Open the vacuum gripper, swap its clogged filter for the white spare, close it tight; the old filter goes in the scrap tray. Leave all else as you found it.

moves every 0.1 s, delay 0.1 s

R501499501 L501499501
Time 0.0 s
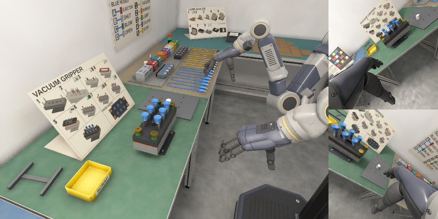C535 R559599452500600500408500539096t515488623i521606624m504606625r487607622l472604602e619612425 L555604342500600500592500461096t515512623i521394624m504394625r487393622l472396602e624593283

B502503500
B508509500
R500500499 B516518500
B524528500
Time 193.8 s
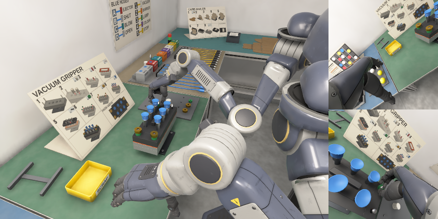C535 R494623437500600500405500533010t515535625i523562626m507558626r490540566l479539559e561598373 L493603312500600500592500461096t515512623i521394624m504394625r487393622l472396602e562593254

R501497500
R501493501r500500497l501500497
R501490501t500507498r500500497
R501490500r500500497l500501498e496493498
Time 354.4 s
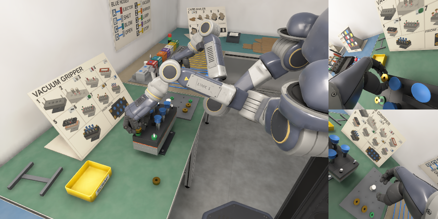C535 R516605466500600500402499519033t515523624i524570625m507570626r490540566l479539560e552611416 L477619390500600500591500541018t514471624i525438625m506437625r490459557l479460552e575594387

Lt503484495i498508497m499509496r500499499l500499499
Lt503487497i498506498m500507497r500499499
Lt502490498i498505499m500506498
Lt500496499i500502499m500502499
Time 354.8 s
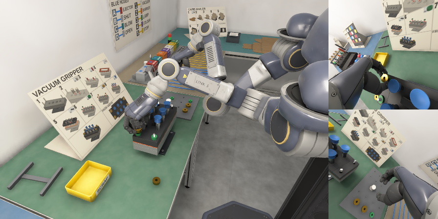C535 R516605466500600500402499519033t515523624i524570625m507570626r490540566l479539560e552611416 L477619390500600500589500545019t515472624i524438625m506437625r490458556l478458551e574593388

Lt499500500i501500500m500499500r500501501
L501500499t500501500i501498500m500498500
Lt500502500i500497500m500497500
Lt500504500i500496500m500496500
Lt500506500i500493500m500493500r500501502l500502504
Lt500504500i499494500r500501506l500501503
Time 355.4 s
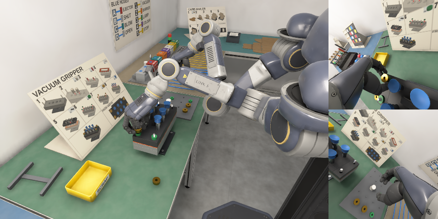C535 R516605466500600500402499519033t515523624i524570625m507570626r490540566l479539560e552611416 L477619390500600500589500545026t514475624i525434625m506434625r490459557l478458551e574593388

Ll501502506
Ll501501504
L501499499500502501500r500500502l500500503
L501500499500519500500r500500502l500500502
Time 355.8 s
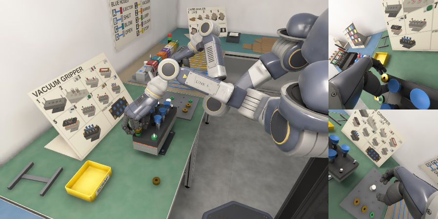C535 R516605466500600500402500519033t515523624i524570625m507570626r490540566l479539560e552611416 L477619390500600500589500545035t514479624i524428625m506428625r490460563l479461557e574593388

L501500499501538499500r500500502l500500502
L501499498501547500500r500500502e495514493
L501499498500550501500
L500500498500551500500
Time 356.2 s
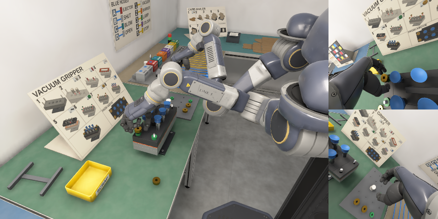C535 R517605466500600500402499519033t515523624i524570625m507570626r490540566l479539560e552611416 L477619390501600500600499499036t514479624i524428625m506428625r490460565l479461559e575596386

L500499499501551500500
L500499499501552500500e457495502
L500499499501550500500e454490501
L501499499501534500500
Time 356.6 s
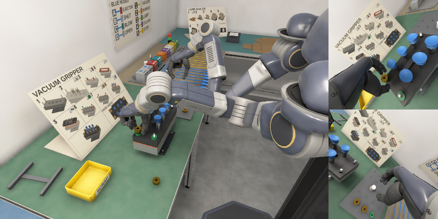C535 R516605466500600500402500519033t515523624i524570625m507570626r490540566l479539560e552611416 L477619390500600499570499428036t514479624i524428625m506428625r490460566l479461559e561597386

hold
hold
hold
Lt501497500i500502500m500503500
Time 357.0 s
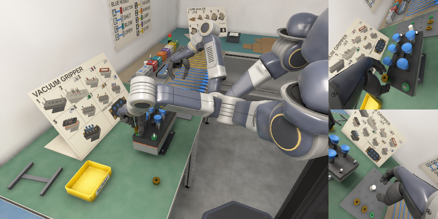C535 R516605466500600500402500519033t515523624i524570625m507570626r490540566l479539560e552611416 L477619390499600500546500411036t514479624i524428625m506428625r490460566l479461559e553596385

Lt501495500i500505500m500505500
L500500499500501500500m500505500
Lt500496500i500505500m500505500
Lt500496500i500505500m500505500
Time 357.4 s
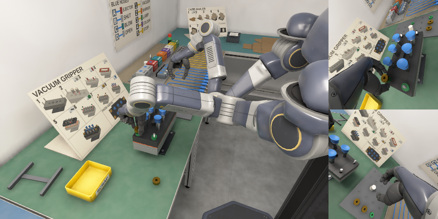C535 R516605466500600500402500519033t515523624i524570625m507570626r490540566l479539560e552611416 L477619390500600500545500411027t515475624i524432625m506432625r490460566l479461559e553596385

Lt500496500i500505500m500505500
Lt500501500i500505500m500505500
Lt500497499i500501499m500502499
Lt501489497i499504498m500504497r500499498l500500499
Lt502480494i499507497m499507496r500500497l501500497
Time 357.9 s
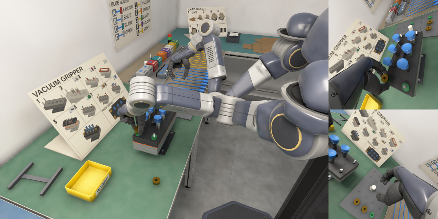C535 R516605466500600500402500519033t515523624i524570625m507570626r490540566l479539560e552611416 L477619390500600500545500411021t515473624i524437625m506437626r490460566l479461559e553596385

Lt502479494i499509498m499509497r500500497
Lt502481494r500500497l501499497
L501499500500498500500i498509497m500509496r500500497
L501499500500482500500r500500497l500500498
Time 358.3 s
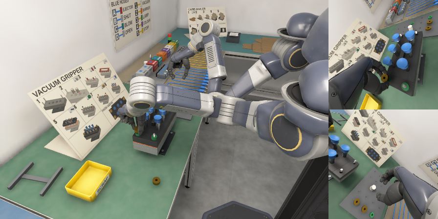C535 R516605466500600500402499519033t515523624i524570625m507570626r490540566l479539560e552611416 L477619390500600500546500411018t515471624i524438625m506437625r490460561l479460555e553596385

L501499500500462500500t501481494r500500497l500500498e535501504
L501498499500451500500
L501498499500449500500r500499498l500499498
L501498499499450500500e533496500
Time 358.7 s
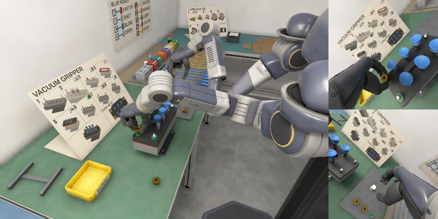C535 R517605466500600500402500519033t515523624i524570625m507570626r490540566l479539560e552611416 L477619390501600500587499450018t514471624i524438625m506437625r490460559l479460553e565597386

L501498499499451501500
L501498499499451501500t503482494r499499499l500499499
L501497499499451500500
L501498499499464501500
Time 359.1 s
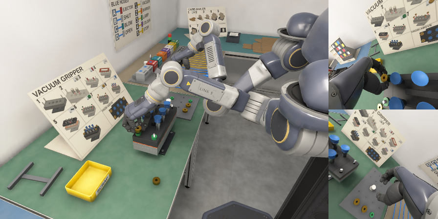C535 R517605466500600500402499519033t515523624i524570625m507570626r490540566l479539560e552611416 L477618390501600500597499523018t515470624i524437625m506436625r490459557l479459552e576595386

L501498499500484501500t503483495m500511496r500499499l500500499
hold
Lt502486496i499508498m499509497r500499499
Lt501488497i499506499m499507498
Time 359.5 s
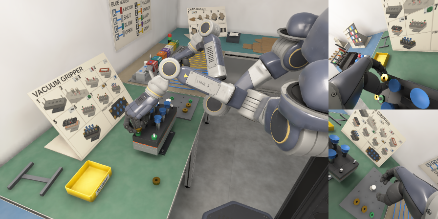C535 R516605466500600500402500519033t515523624i524570625m507570626r490540566l479539560e552611416 L477618390500600500589500545018t516471624i524437625m507437625r490458556l478458551e574593387

L500500499m499507497
Li499506498
hold
hold
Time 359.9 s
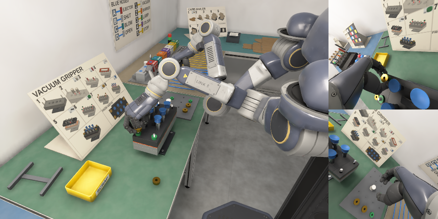C535 R516605466500600500402500519033t515523624i524570625m507570626r490540566l479539560e552611416 L477618390500600500589500545019t516471624i524438625m506437625r490457556l478458551e574593387

L501498499
L501495499
L501493499
L501492499
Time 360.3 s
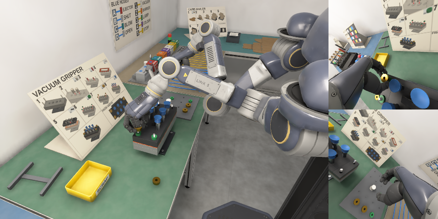C535 R516605466500600500402500519033t515523624i524570625m507570626r490540566l479539560e552611416 L477617390500600500589500545019t516471624i524438625m506437625r490457556l478458551e574593388

L501494499
hold
L500499499
hold
Lt500487496m500506498
L501498495500502500500
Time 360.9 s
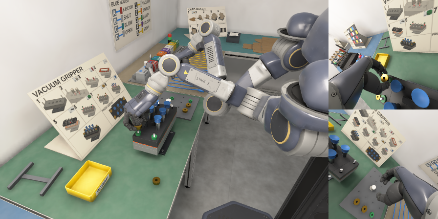C535 R516605466500600500402500519033t515523624i524570625m507570626r490540566l479539560e552611416 L477615390500600500589500545019t516471624i524438625m506437625r490457556l478458551e573592388

L500495490500504500500e501497502
L500494486500506500500
L500494485500507500500
L503498480500509500500
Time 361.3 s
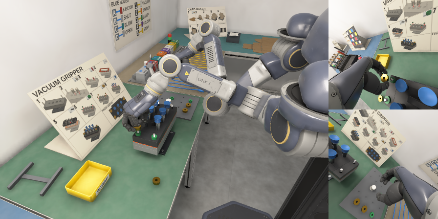C535 R516605466500600500402500519033t515523624i524570625m507570626r490540566l479539560e552611416 L477613387500600500592500540019t515471624i524438625m506437625r490457556l478458551e574591389

L507505473500512500500
L509509468500514500500t501486496i499506498m500507497
L510509466500514500500t501484496i499507498m500508497
L510509467500515500500t501482495i499508497m500509496e501508495
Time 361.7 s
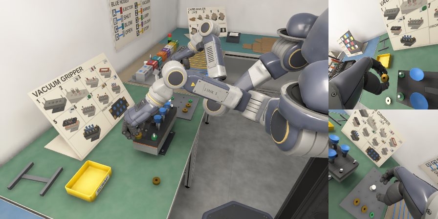C535 R516605466500600500402500519033t515523624i524570625m507570626r490540566l479539560e552611416 L479615376500600500597500523019t515471624i524438625m506437625r490457556l478458551e576595387

L510509468500515500500t501482494i498509497
L510509468500514500500m500510496
L510510468500514500500
L509513474500514500500
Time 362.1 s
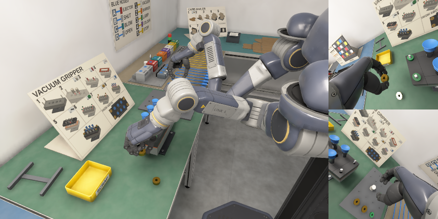C535 R516605466500600500402500519033t515523624i524570625m507570626r490540566l479539560e552611416 L484619362500600500600500501018t514471624i523438625m506437625r490457556l478458551e575599384

L507517482500512500500
L505520487500510500500
L505522489500510500500t501488497i500505499m500507497e498513490
L505522490500510500500
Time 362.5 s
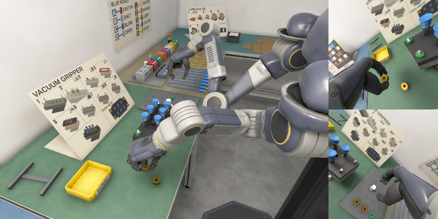C535 R516605466500600500402500519033t515523624i524570625m507570626r490540566l479539560e552611416 L486627353500600500598500482018t514471624i523438625m506437625r490457556l478458551e573606380

L505521490500510500500
L505521489500510500500m499507497
L505522489500510500500
L503519492500507500500
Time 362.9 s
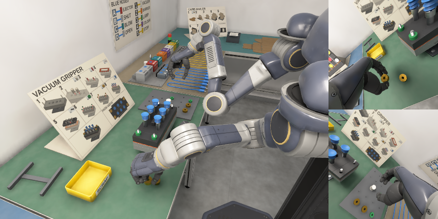C535 R516605466500600500402500519033t515523624i524570625m507570626r490540566l479539560e552611416 L488637349500600500594500467019t514471624i524438625m507437625r490457556l478458551e573612374

L502513496
L501510499t502487496
L501509500500500500500
L501507499
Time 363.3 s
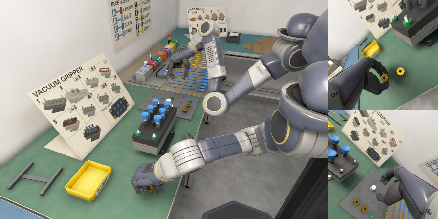C535 R516605466500600500402500519033t515523624i524570625m507570626r490540566l479539560e552611416 L489644347500600500592500461019t514471624i524438625m506437625r490457556l478458551e574615371

hold
hold
hold
L501501500
L501503500
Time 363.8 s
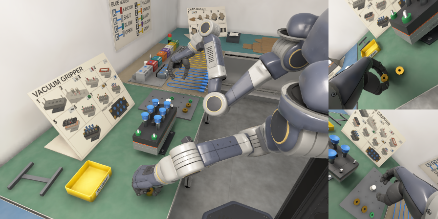C535 R516605466500600500402500519033t515523624i524570625m507570626r490540566l479539560e552611416 L489646347500600500592500461019t515471624i524438625m506437625r490457556l478458551e575615371

L501504500
L501504499
L500504499
L500504499
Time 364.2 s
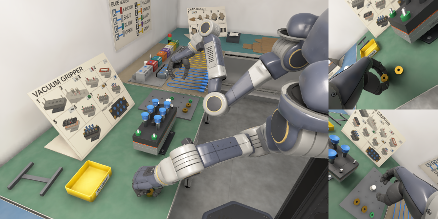C535 R516605466500600500402500519033t515523624i524570625m507570626r490540566l479539560e552611416 L489647347500600500592500461019t515471624i524438625m506437625r490457556l478458551e575615370

L501503500
L501503500e500498502
hold
hold
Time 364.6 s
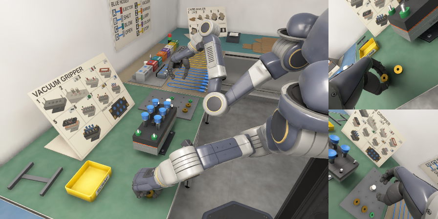C535 R516605466500600500402500519033t515523624i524570625m507570626r490540566l479539560e552611416 L489649347500600500592500461019t515471624i524438625m506437625r490457556l478458551e576615371

hold
Lt501494499i499503499m500504499
Lt500501500i500501500m500501500
Lt500501500i500498500m500498500
Lt500502500i500497500m500497500
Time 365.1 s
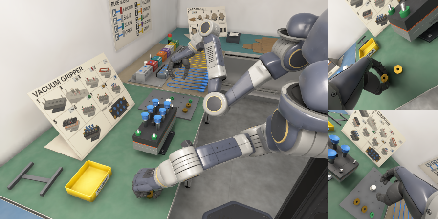C535 R516605466500600500402500519033t515523624i524570625m507570626r490540566l479539560e552611416 L489649347500600500592500461020t515472624i524438625m506437625r490457556l478458551e576615371

Lt500503500i500496500m500496500
Lt500506500i500492500m500493500r500501502l500501501
Lt500504500r500503503l501503503
Lm500496500r500502506l501502505
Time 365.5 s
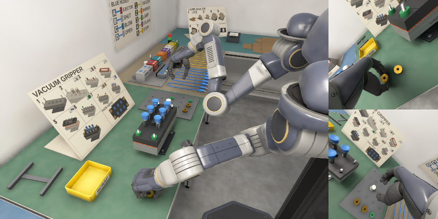C535 R516605466500600500402500519033t515523624i524570625m507570626r490540566l479539560e552611416 L489649347500600500592500461029t515476624i524432625m506432625r490458556l478459551e576615371

Lr500501504
Lr500500503l500500502
Lr500500502l500500502
Lr500500502
Lr500500502l500500502
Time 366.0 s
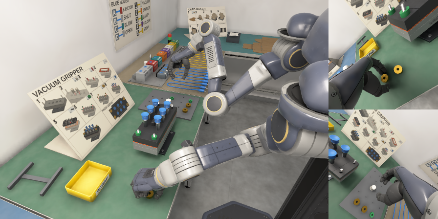C535 R516605466500600500402500519033t515523624i524570625m507570626r490540566l479539560e552611416 L489649347500600500592500461036t515478624i524428625m506428625r490460563l479461557e576615371

Lr500500502l500500502
Lr500500502
L501497499
L501493499
L501490499
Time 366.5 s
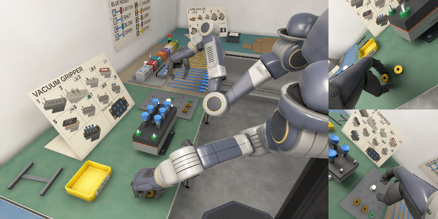C535 R516605466500600500402500519033t515523624i524570625m507570626r490540566l479539560e552611416 L489648347500600500592500461036t515478624i524428625m506428625r490460566l478461559e576615371

L501489499
L501488499
L501488500
L500484503
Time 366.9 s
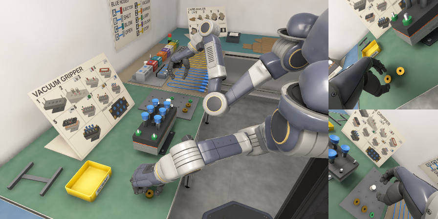C535 R516605466500600500402500519033t515523624i524570625m507570626r490540566l479539560e552611416 L489643347500600500592500461036t515478624i524428625m506428625r490460566l478461559e574615371

L500475508500498500500
L501468511500496500500
L501466513500495500500e494485515
L501467513500495500500
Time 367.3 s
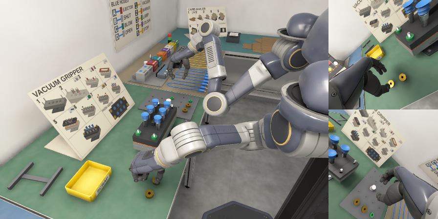C535 R516605466500600500402500519033t515523624i524570625m507570626r490540566l479539560e552611416 L489632350500600499594500465036t515478624i524428625m506428625r490460566l478461559e571613374

L502467513500495500500
L502471516500496500500
L502479523500496500500
L503485529500496500500
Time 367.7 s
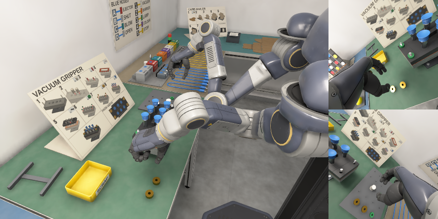C535 R516605466500600500402500519033t515523624i524570625m507570626r490540566l479539560e552611416 L489619358500600499596500472036t515478624i524428625m506428625r490460566l478461559e570606380

L503485530500496500500e516487507
L502485529501495500500
L502486529501495500500
L502491525500496500500
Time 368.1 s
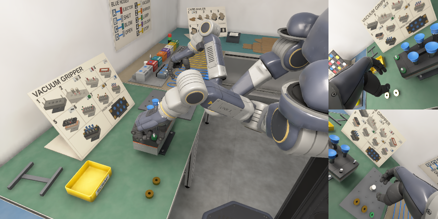C535 R517605466500600500402499520033t515523624i524570625m507570626r490540566l479539560e552611416 L490612371500600500598500479036t515478624i524428625m506428625r490460566l478461559e577601383

L503499519500497500500
L503504514500497500500
L503505512500497500500
L503505512500497500500
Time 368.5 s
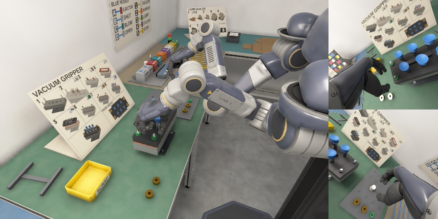C535 R516605466500600500402500519033t515523624i524570625m507570626r490540566l479539560e552611416 L491612380500600499599500484036t515478624i524428625m506428625r490460566l478461559e581600382

L503506512500497500500
L502504509
L501502504
hold
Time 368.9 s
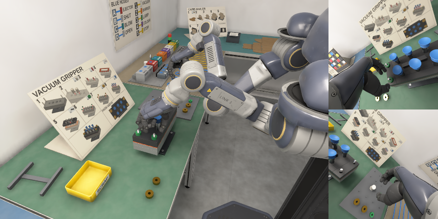C535 R516605466500600500402500519033t515523624i524570625m507570626r490540566l479539560e552611416 L492614385500600499599499488036t515478624i524428625m506428625r490460566l478461559e584601381

hold
hold
hold
L501505499t500498500i499501500m500501500
L501511499t501492499i499504500m500504499r500500499l501500499e504505496
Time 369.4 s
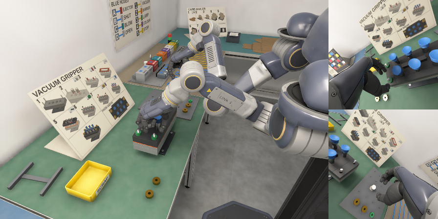C535 R516605466500600500402500519033t515523624i524570625m507570626r490540566l479539560e552611416 L492614385500600499599500487035t515478624i524428625m506428625r490460566l478461559e584601381

L500514500t500498500i500501500m500502500r500500501l501500501
L500514500t501491498i500505499m500505498r500500499l500500499
L500510499t500502501i501500500m500500501r500500501l500500501
L501506499m500499501
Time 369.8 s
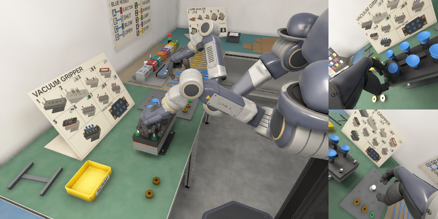C535 R516605466500600500402500519033t515523624i524570625m507570626r490540566l479539560e552611416 L492621385500600499599499487024t516471623i524432625m506432624r490460565l479461559e585604378

L501504499i500498501
L501504499
hold
hold
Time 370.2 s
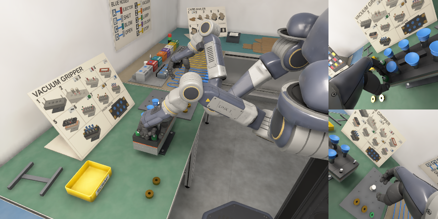C535 R516605466500600500402499519033t515523624i524570625m507570626r490540566l479539560e552611416 L492622385500600499599500487030t515475625i524430626m506430626r490460566l479461560e586606377

Lt500495500i500505500m500505500
Lt500494500i500506500m500506500
Lt500494500i500507500m500506500
Lt500495500i500507500m500506500
Lt500495500i500507500m500506500
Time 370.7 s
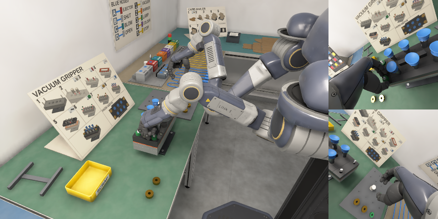C535 R516605466500600500402500519033t515523624i524570625m507570626r490540566l479539560e552611416 L492622385500600500599500487019t515470625i524436626m506436626r490460566l479461560e586606377

Lt499500500i500507500m500506500
Li500507499m500506499
Li500507499m500506499
Lt500496499i499503499m500502499
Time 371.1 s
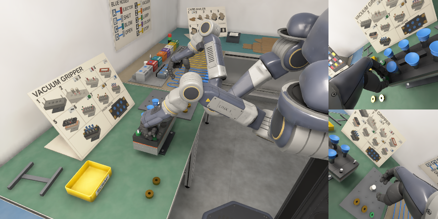C535 R516605466500600500402500519033t515523624i524570625m507570626r490540566l478539560e552611416 L492622385500600499599500487010t515468625i524444626m506443626r490460566l479461560e586606377

Lt501491498i499503499m500503498r500499498l500500498
R501499499 Lm500503498r500500497
Li499504498m500504498r500500497l501500497
L501497499i499504498r500500497
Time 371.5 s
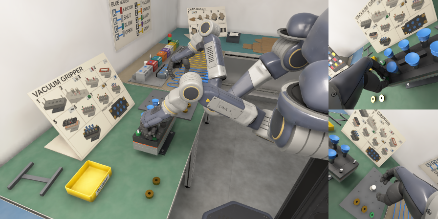C535 R516605466500600500402500519033t515523624i524570625m507570626r490540566l479539560e552611416 L492622385500600499599500487007t515466624i524445626m506443626r490460565l479461558e586606377

L501494499m499505497r500500497l500500497
L501491499t500495499m499505498r500500497
L501491499t500496499i499503499m500504498l500499498
L501491499r500499498
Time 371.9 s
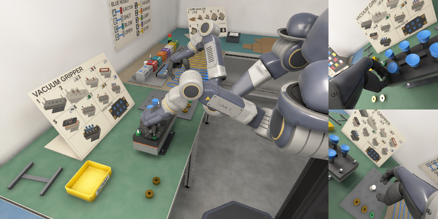C535 R516605466500600500402500519033t515523624i524570625m507570626r490540566l479539560e552611416 L492620385500600499599500487007t515466624i524445625m506443625r490460561l479461555e585605378

L501491499
L501491499
L501492499
L501494499
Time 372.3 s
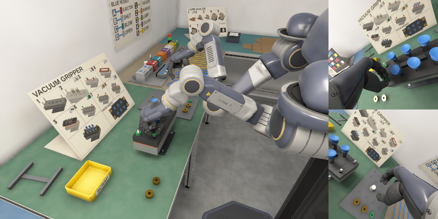C535 R516605466500600500402500519033t515523624i524570625m507570626r490540566l479539560e552611416 L492617385500600499599500487008t514467625i524445625m507443625r490459559l479460554e584603380

hold
hold
L500500499
hold
hold
